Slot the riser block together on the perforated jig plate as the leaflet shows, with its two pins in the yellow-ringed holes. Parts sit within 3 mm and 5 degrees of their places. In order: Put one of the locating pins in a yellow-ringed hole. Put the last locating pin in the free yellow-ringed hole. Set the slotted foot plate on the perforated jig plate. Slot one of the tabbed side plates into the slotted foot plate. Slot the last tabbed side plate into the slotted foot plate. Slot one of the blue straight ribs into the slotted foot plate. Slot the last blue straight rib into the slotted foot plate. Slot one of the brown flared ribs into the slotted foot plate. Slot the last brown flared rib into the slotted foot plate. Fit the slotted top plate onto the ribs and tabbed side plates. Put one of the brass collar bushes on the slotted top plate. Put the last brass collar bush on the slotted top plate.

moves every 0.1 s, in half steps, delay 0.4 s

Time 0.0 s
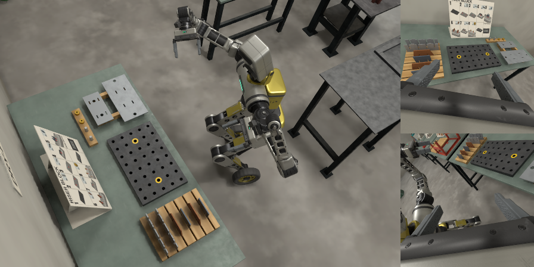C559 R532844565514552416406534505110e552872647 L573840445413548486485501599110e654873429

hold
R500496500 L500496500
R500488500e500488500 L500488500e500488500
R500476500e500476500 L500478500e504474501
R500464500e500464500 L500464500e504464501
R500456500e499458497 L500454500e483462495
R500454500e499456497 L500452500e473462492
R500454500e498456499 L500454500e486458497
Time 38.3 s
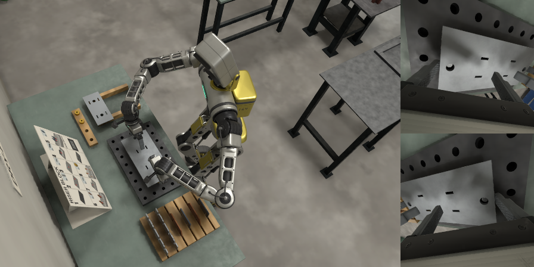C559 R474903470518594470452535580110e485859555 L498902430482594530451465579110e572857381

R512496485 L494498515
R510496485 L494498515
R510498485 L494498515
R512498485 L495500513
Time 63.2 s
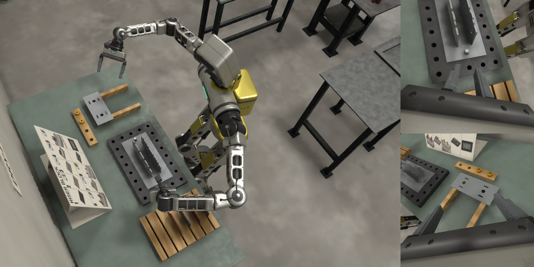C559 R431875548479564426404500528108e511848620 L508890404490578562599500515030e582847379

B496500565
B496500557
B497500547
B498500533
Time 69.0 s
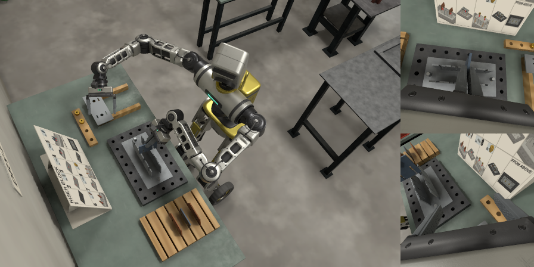C559 R431876491508564424401500489108e476848585 L484874451444578472455500589004e557851408

L500506500
hold
hold
L500506500499500502500
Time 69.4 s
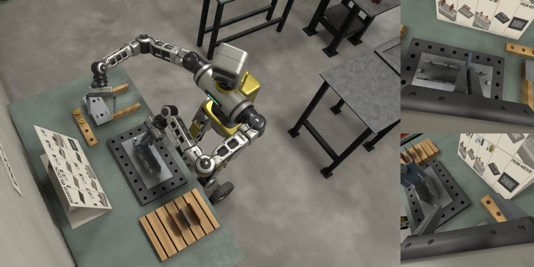C559 R431876491508564424401500489108e476848585 L481878454446578467448500586004e551846413

L500514500
L500524500
L500532500
L500536500
L500536500
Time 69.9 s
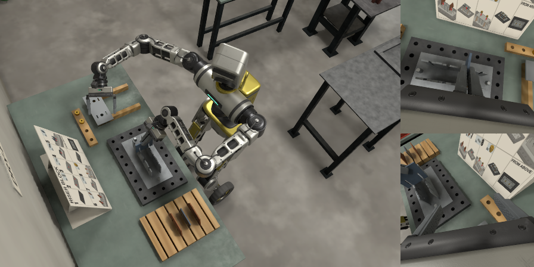C559 R431875491508564424401500489108e476848585 L481879454446577468448500586004e551847413

L502538501
L500534500
L500532500
L500526500
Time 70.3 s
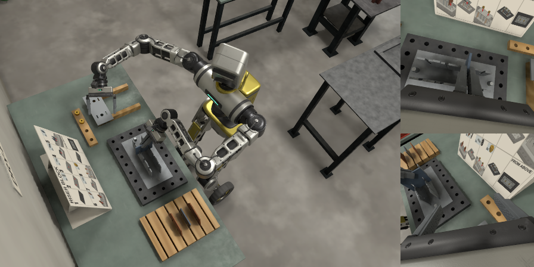C559 R431876491508564424401500489108e476848585 L481885454445577467448500586004e552850413

L502524501
L502520501
L500512500
hold
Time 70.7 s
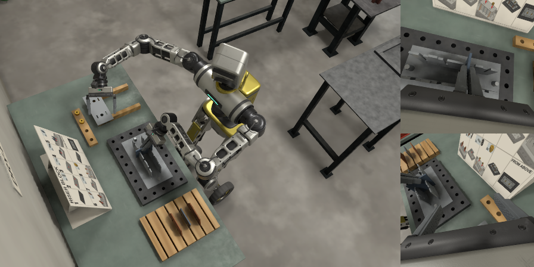C559 R431876491508564424401500489108e476848585 L481893454446577467448500586004e553854414

hold
L500502500498500499515
L500502500498500499513
L502498501
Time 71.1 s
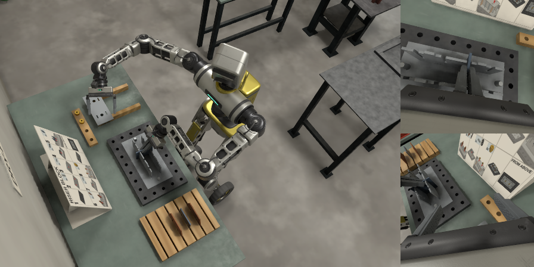C559 R431875491508564424401500489108e476848585 L481897454446577467448500586004e553856414

L507478505
L513458505
L520448499500504500500
L525452486500510500500
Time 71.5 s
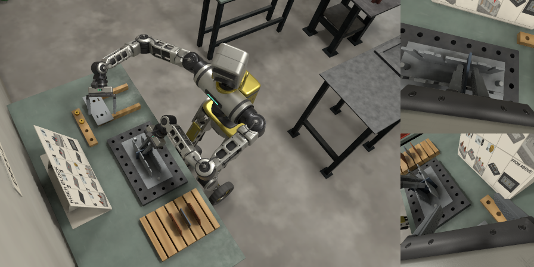C559 R431876491508564424401500489108e476848585 L481897454446577467448500586017e553856414

L528470468500520500505
L532490452500526500500
L534498440500532500500
L538500437501536498500
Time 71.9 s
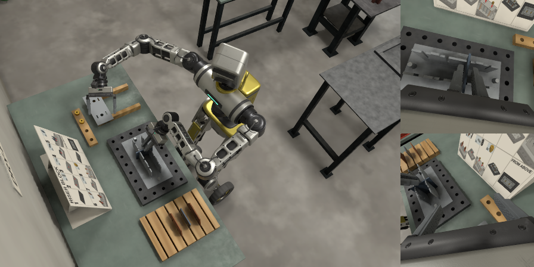C559 R431876491508564424401500489108e476848585 L483890455445577467449500586017e553853412

L538500436501536498500
L539502434500536500505e608480450
L541502434500536500500
L541502434501536498500
